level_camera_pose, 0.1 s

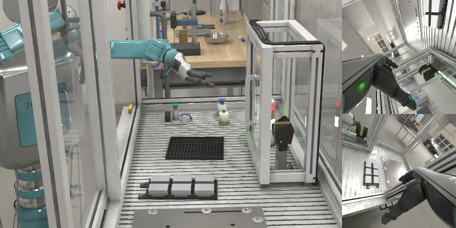R -258 475 1583, 0 100 0, 70 0 -72, 96, tips 15 -12 123, 21 106 124, 4 106 125. L 109 517 1724, 94 34 -1, 1 0 100, 71, tips 15 12 123, 16 -105 124, 6 -44 76. Camera 818, -1 35 94, 100 4 0
R435619646500600500570500428096t500500500i500500500m500500500 L527629681594534499501500600071t500500500i500500500m500500500

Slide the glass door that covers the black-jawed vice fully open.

L528630681594534499501500600071i499501500m500500499
